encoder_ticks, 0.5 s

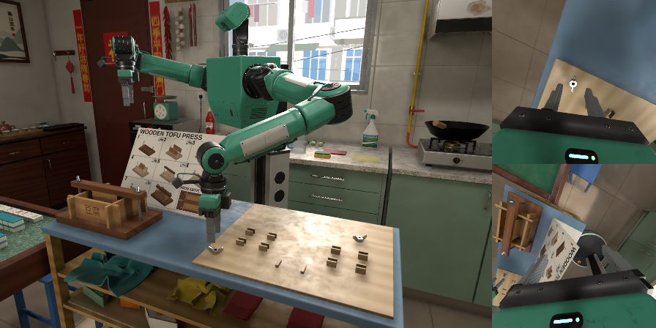R joints 105 27 -88 102 -76 95 -84, 536 -59 372, 0 -1 -100, -34 -94 1, 110. L joints 50 81 -69 94 -98 71 -27, 486 581 68, 1 0 -100, -65 -76 0, 44. Torso joints 750. Base. Camera 825 1280 476, -51 -82 -27, -85 53 0
3237,2353,1043,3209,1184,3134,1095,110,2612,2966,1258,3118,932,2852,1739,44,750,0,0,2048

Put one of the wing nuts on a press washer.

3237,2352,1043,3209,1184,3134,1095,110,2600,2962,1253,3107,932,2835,1732,44,750,0,0,2048
